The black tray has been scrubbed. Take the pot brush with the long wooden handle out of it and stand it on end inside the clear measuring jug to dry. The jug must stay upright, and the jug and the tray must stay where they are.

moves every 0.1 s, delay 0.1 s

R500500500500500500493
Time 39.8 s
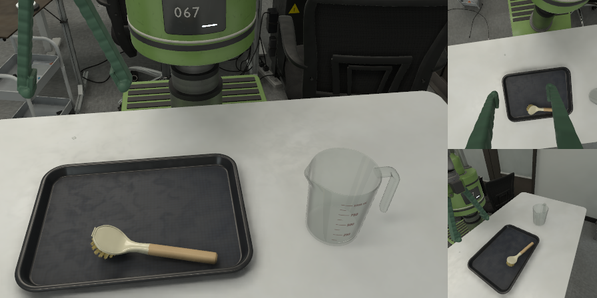C541 R435605410501600501599499513140e457444463

hold
R501501499500499500486
R502501497499498499500
R503501494498497499479
R503502492498496498500
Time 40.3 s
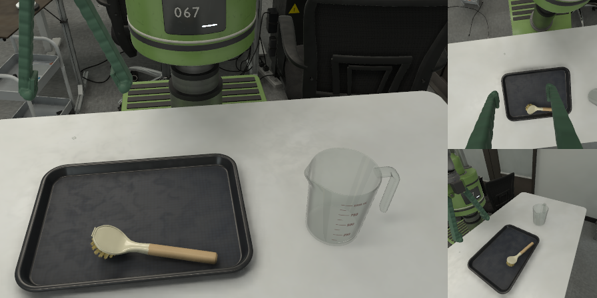C541 R436605409502600500599498515135e457445463

R505502490498495498481
R506503488498493497500
R508504487497492497491
R509505485496492497500
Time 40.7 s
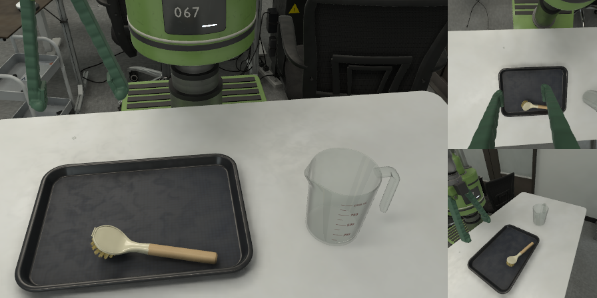C541 R438606404505600498597495524111e456446461

R509505484496491496490
R510506483496490496500
R510507483495490495490
R511507482495489495500
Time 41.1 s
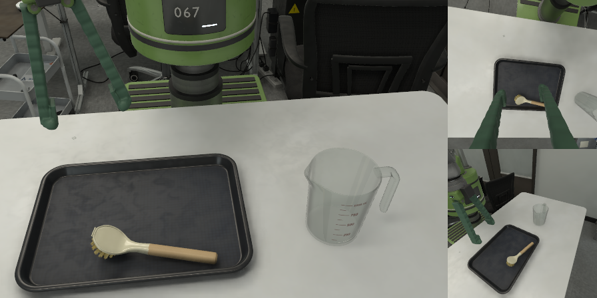C541 R442609397511599493592492538097e455449458

R512507481495489495490
R512509480495488495500
R512511480494488495490
R512511480494488495500
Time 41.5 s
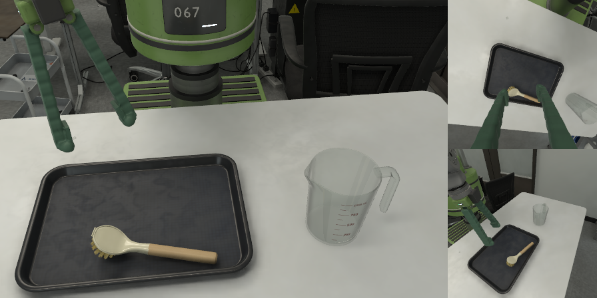C541 R448613388520597490583489554083e453454453

R513511480494487494490
R513512481494487494500
R512513482494487494491
R512514483494487494500
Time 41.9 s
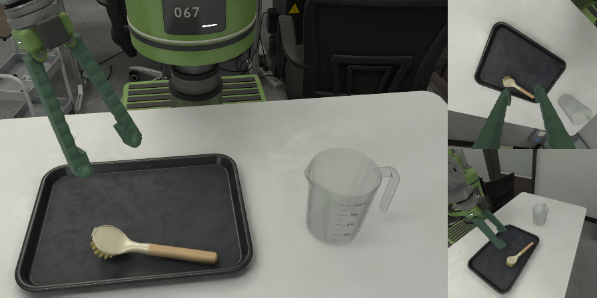C541 R453618380530594487570487570068e451461447

R511515483494487495491
R511515484494488495500
R511515486494488494490
R510516487494488495500
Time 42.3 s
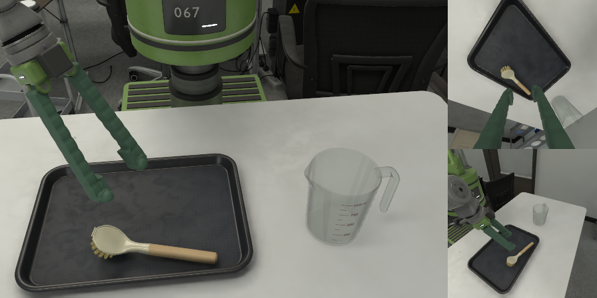C541 R458625372540591487553489584055e448471440

R509516488495488495490
R509516490495489495500
R508516491495490495490
R507516493495490496500
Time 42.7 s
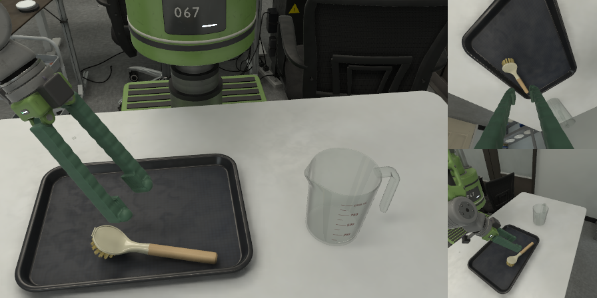C541 R463632367549586489536491593041e445483434

R507515494495490496500
R507514495495491496500
R505514495496492496500
R504513496497493497500
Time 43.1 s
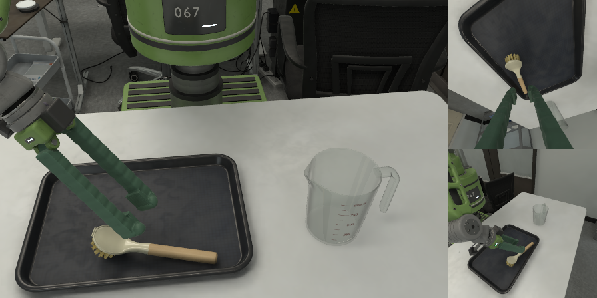C541 R466638365556582491522496598035e443494430

R504512498497494498500
R503510499497495498500
R502508499498496498500
R501508499498497499500
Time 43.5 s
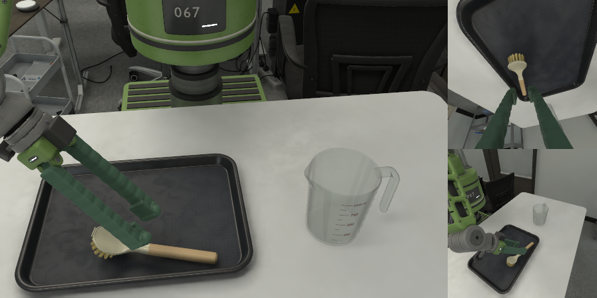C541 R467643364560580494512499599035e441502428

R502507499499498499500
R502505499
R501503499
hold
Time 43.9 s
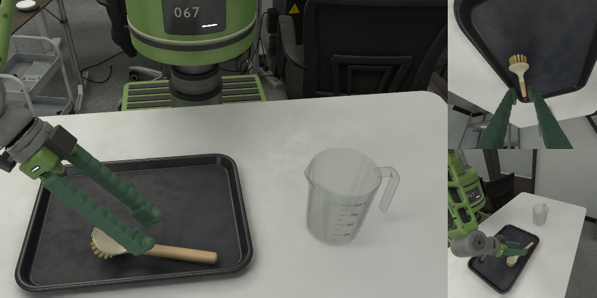C541 R468646363561579495510499600035e441506427

R500501500
hold
hold
R500499500500500500496
R500500500
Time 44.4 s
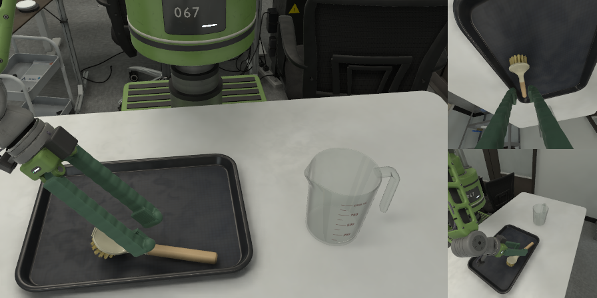C541 R468646363561579494510500600035e441507427

R500502501
R501504501
R501505501
R501505500
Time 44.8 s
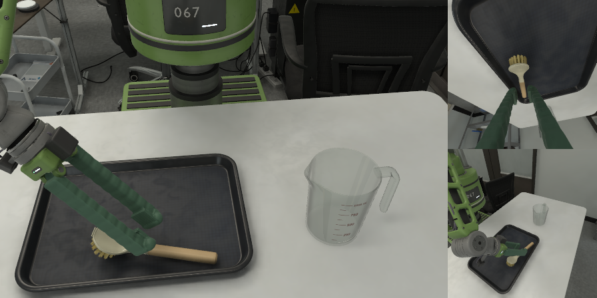C541 R468647363561579494510500600031e441507427

R501505500
R502506500499500500500
R502506500
R501506500
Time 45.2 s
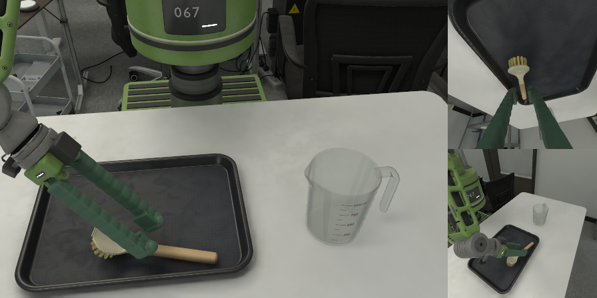C541 R469649363561579494510500600031e441509426

R501505499
R501505500
R502506500
R501506500
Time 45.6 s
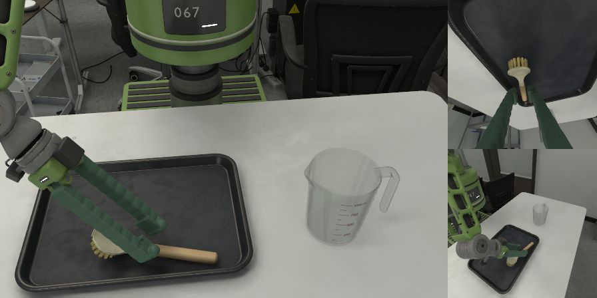C541 R469652363561579494510500600031e441511426

R501505500
R501505500
R501505501
R500506501
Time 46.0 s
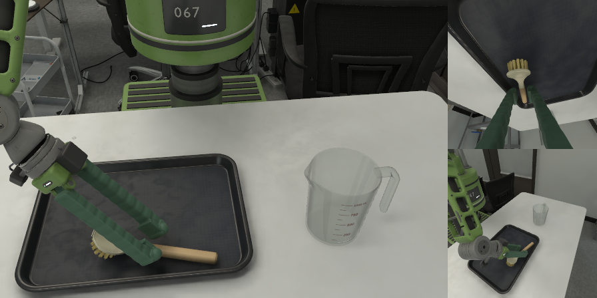C541 R470654363561579494510500600031e441513425

R500506501
R501506500
R501506500
R500505500
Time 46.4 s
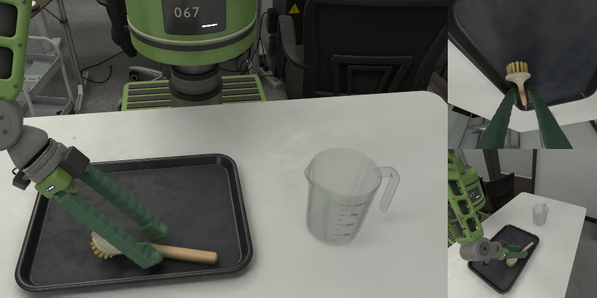C541 R470657364561579494510500600031e441515425

R500504499
R500503500
R500502500
R500501500
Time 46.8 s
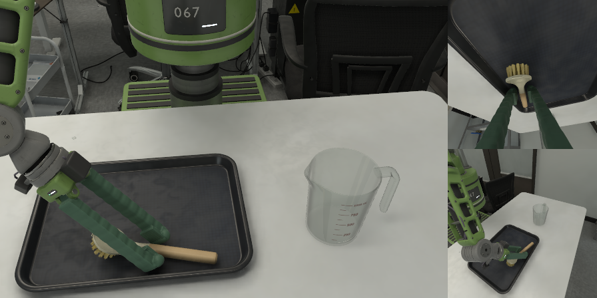C541 R470659364561579494510500600031e441517425

hold
hold
hold
R500501500
R500502501500500500469
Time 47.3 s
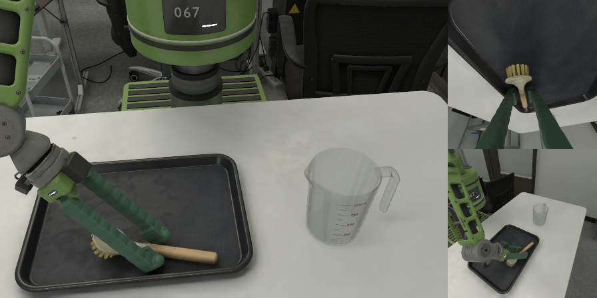C541 R470659364561579494510500600031e441517425

hold
hold
hold
hold
hold
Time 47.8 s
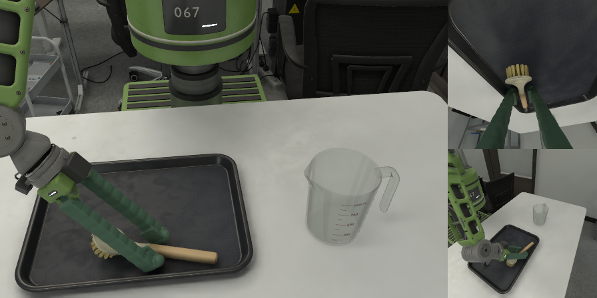C541 R470659364561579494510500600029e441517425

R500502499
hold
hold
hold
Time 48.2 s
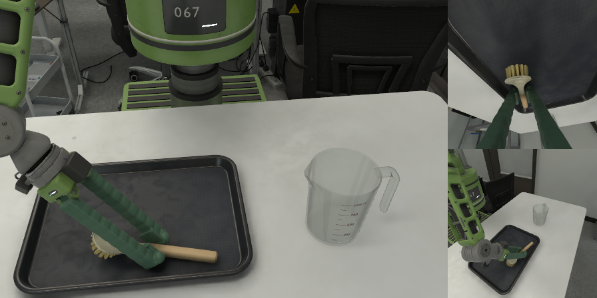C541 R470659364561579494510500600018e441517425

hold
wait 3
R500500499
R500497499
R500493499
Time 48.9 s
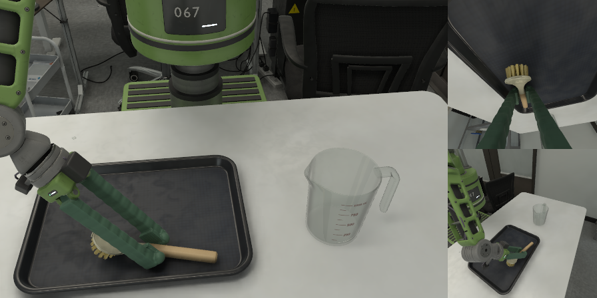C541 R470659364561579494510500600018e441517425

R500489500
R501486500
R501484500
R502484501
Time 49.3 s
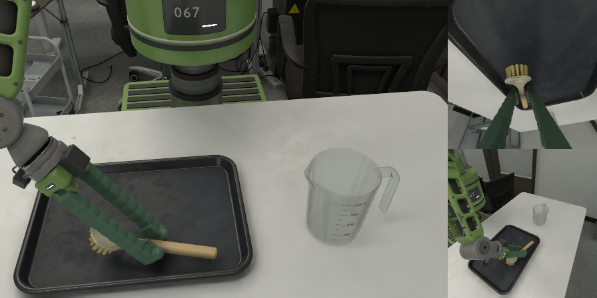C541 R470655363561579493510501599018e442513425

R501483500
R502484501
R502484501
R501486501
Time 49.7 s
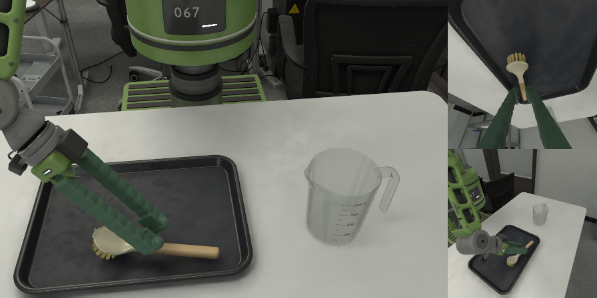C541 R471648364560579493510501599020e442506426

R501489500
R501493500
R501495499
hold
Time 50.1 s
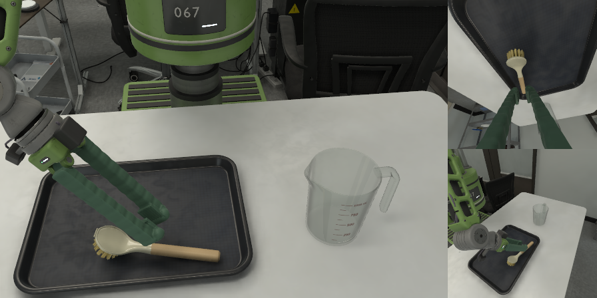C541 R471643364561579494510500600019e443502427

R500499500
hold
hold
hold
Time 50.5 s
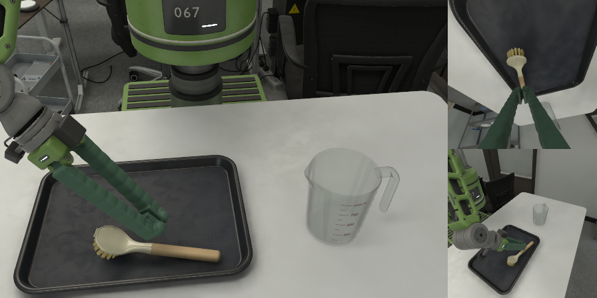C541 R472642364561579494510500600000e443501427

R499500500500500500540
R497500500500500500540
R494500500500500500540
R492500501500500500540
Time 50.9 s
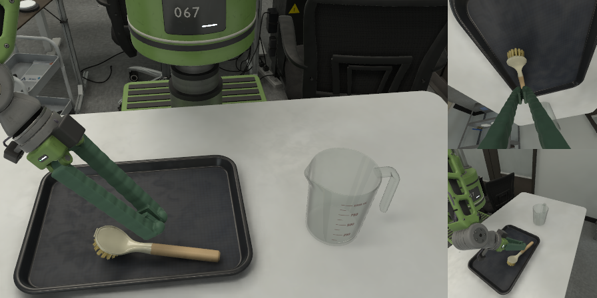C541 R471642364561579494510500600000e443501427

R490499501500500500540
R488499502500500500540
R488500502500499500540
R488501501500499500540
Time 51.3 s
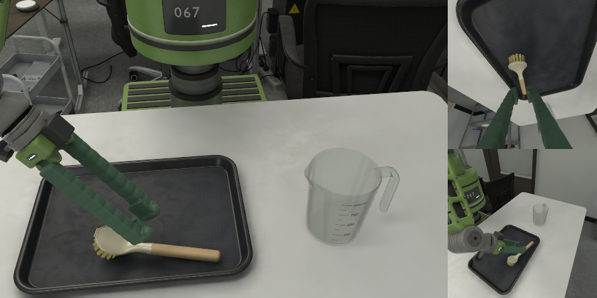C541 R467642364561579494510500600030e440502428

R487501501
R487501502
R489503502
R490504501
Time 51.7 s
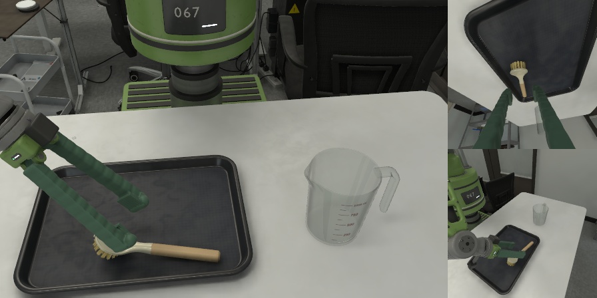C541 R461642365561579494509500600066e437504429

R490504501
R490504500
R492506500500499500500
R493507500
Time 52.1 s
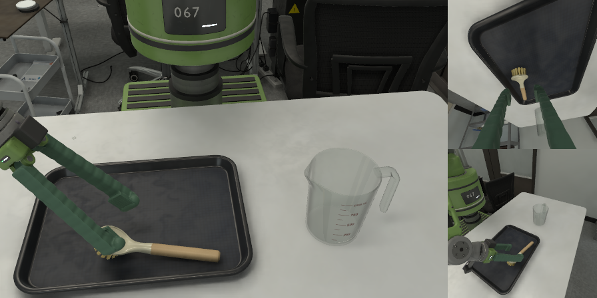C541 R457644366561579494509500600070e435506430

R494508501
R495508500
R497509500
R498510500
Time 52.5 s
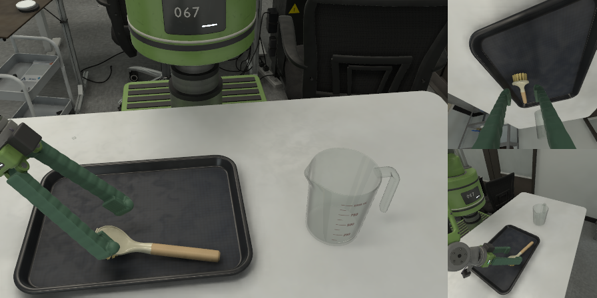C541 R454647366561579495508500600070e433511430

R498510499
R499510499500499501500
R500510500
R500510500500500500500
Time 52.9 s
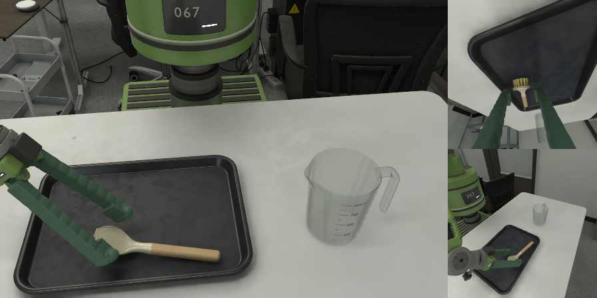C541 R453651366561579496507500600070e433515429

R500509500
R500509501
R500507500
R500506500
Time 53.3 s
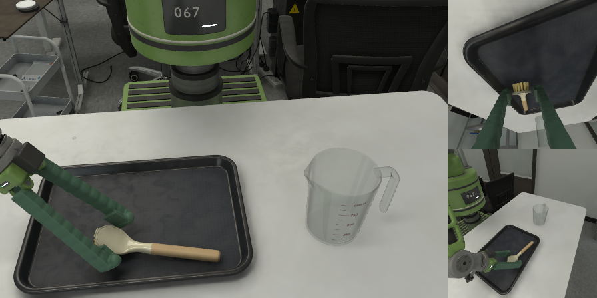C541 R453656366561579496507500600070e432519429

R500505500
R500503500
hold
hold
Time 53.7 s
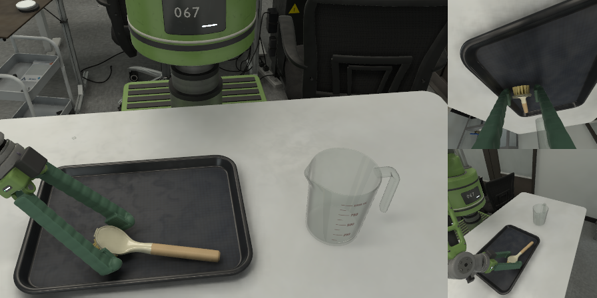C541 R453658366561579496507500600070e432521429

R500501499500500500476
R500501498
hold
hold
hold
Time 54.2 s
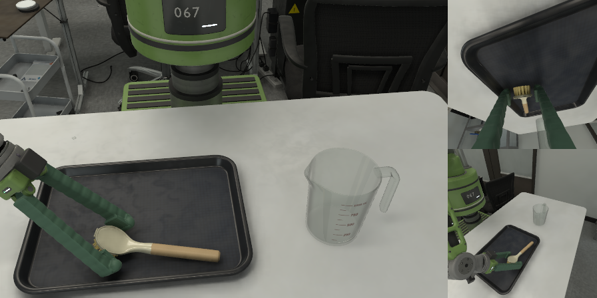C541 R453658365561579496507500600069e432521428

hold
hold
hold
hold
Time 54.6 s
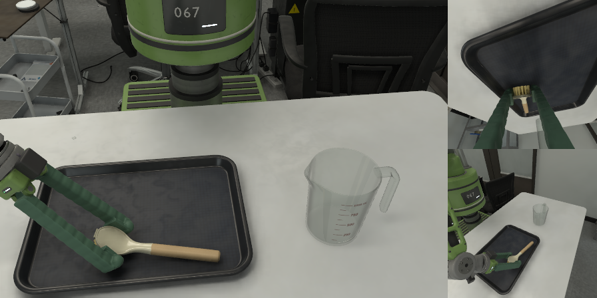C541 R453658365561579496507500600052e432521428

hold
hold
R500498500500500501490
R501496500
R501494500500500502500
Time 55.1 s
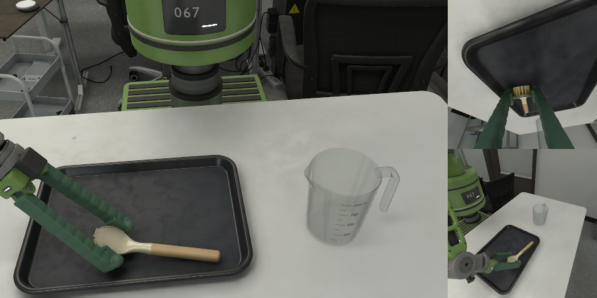C541 R453657365560580495507500600052e433521428

R500493501501499503500
R500491501501499504500
R501490500501500504500
R501489500501500504500
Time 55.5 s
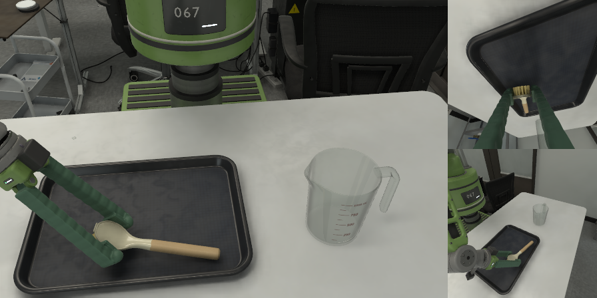C541 R453654365556583496507500600051e434515428

R501490500501499504500
R501491500500499504500
R501492500500500504500
R501494499
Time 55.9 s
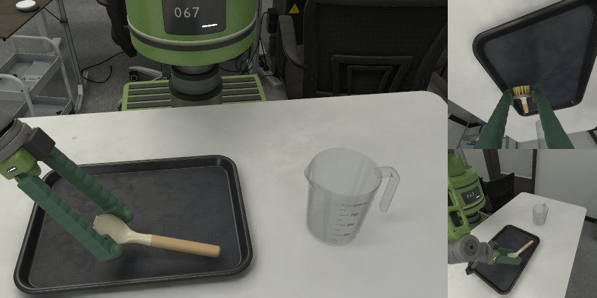C541 R454650365551586497506500600051e437507428

R501496499501500501500
hold
hold
hold
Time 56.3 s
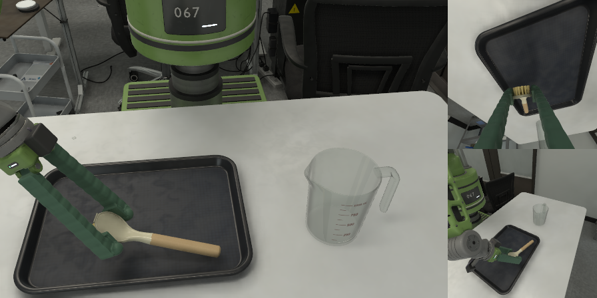C541 R454648365549587497507499600051e439505428

hold
R500499500
R500497499499499501500
R500494498
R501491498499498502500
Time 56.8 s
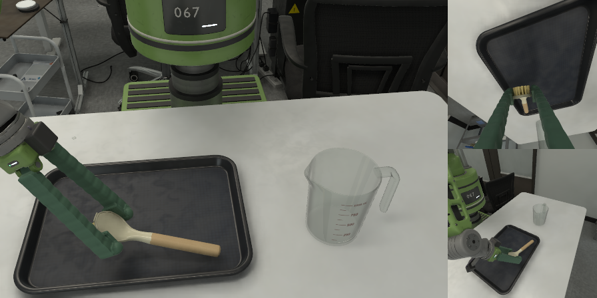C541 R454647365549587497506500600051e439504428

R501488497499497502500
R501485496499497502500
R502484496499496503500
R503482496499496503500
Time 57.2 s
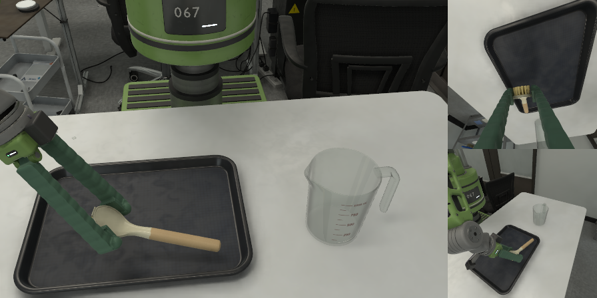C541 R454642363546589497502502600051e441499429

R505479496498495504500
R505477496498494504500
R507476496498494504500
R508476495498494504500
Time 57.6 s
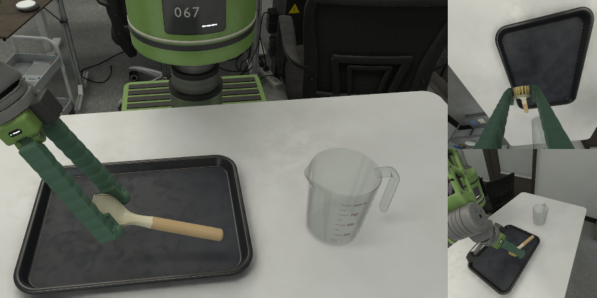C541 R457632361540591498494505600051e446491430

R510474495498494505500
R513472496497493505500
R515472496497493506500
R517473497497492506500
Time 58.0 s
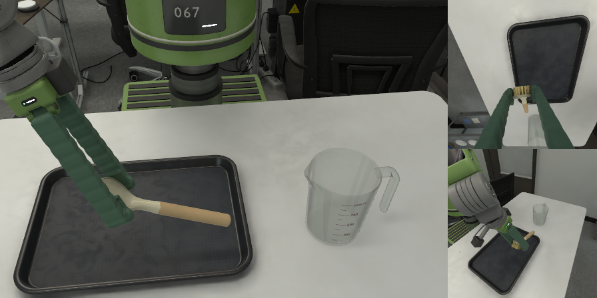C541 R462621359533594497484509598051e453481432

R518473497497492506500
R519472498497492506500
R522473500497492506500
R524474501497492506500
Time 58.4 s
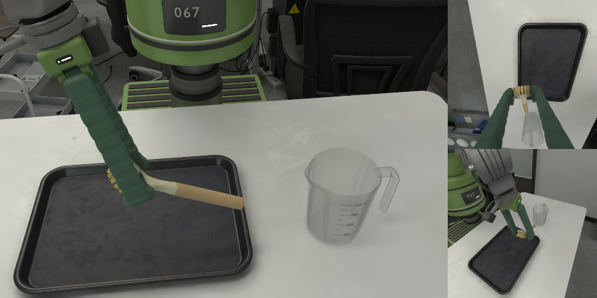C541 R470609358524597495471512595051e462469437

R526474501497492506500
R527474501497491506500
R529476501497491507500
R530478501497491507500
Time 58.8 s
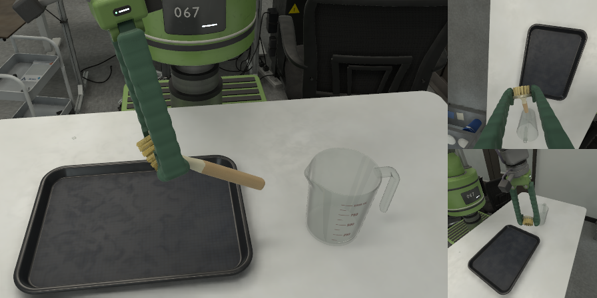C541 R482597359515599493458513590051e473460443

R531479502497492507500
R531480504497492506500
R532482504496491506500
R533484504497491506500
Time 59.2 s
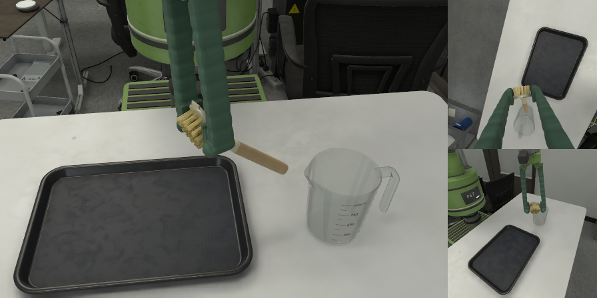C541 R495588360505599488445513583051e483453449

R533485504497492506500
R532487505497492506500
R531489506496492506500
R530492507496492506500
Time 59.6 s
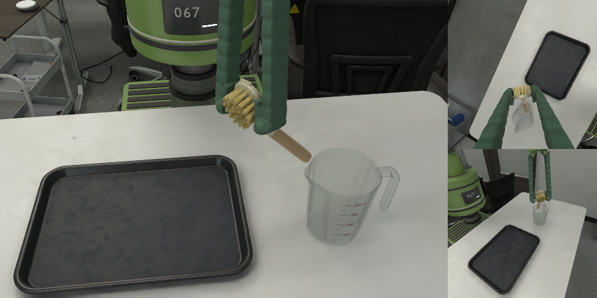C541 R510582362497599483434511574051e493448455

R530493507497492506500
R529494506497492506500
R527495505497493506500
R526497505497493505500
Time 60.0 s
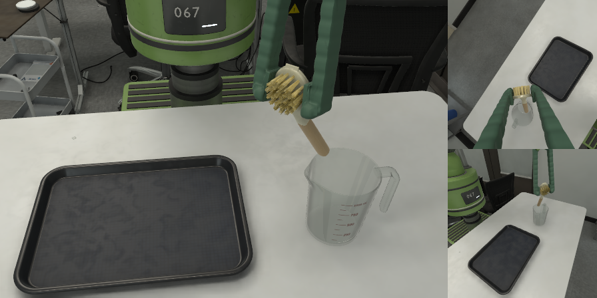C541 R523579364490597477425508565051e501446460

R524499505497493505500
R522500505498494504500
R521501504498494504500
R519501504498494504500
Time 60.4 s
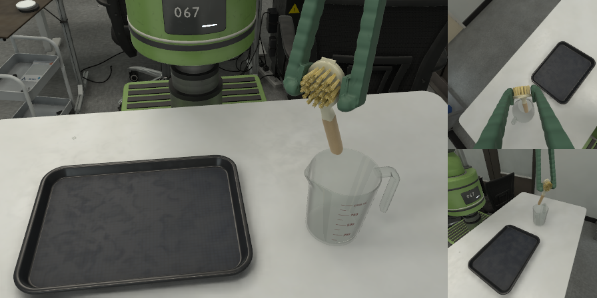C541 R533578366485595472418504557051e508447463

R517502504498495504500
R515502504498496503500
R513502503498496503500
R512502503498496502500
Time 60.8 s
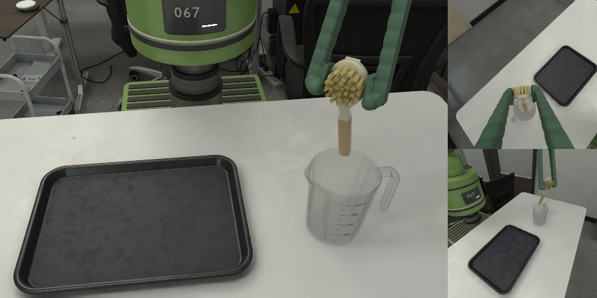C541 R541579368482593468414501551051e513448464

R509502502499497502500
R507502501499498502500
R505501500
R503500501
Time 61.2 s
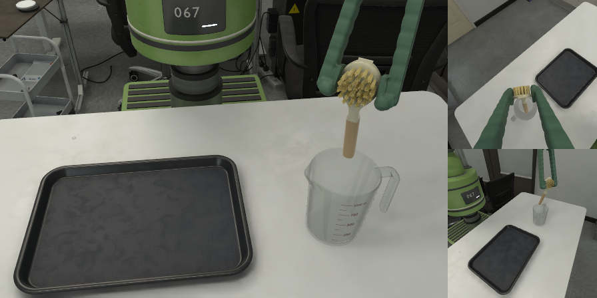C541 R545580369480591465412499548051e517449465

R501500501500499500500
hold
hold
hold
R500501500
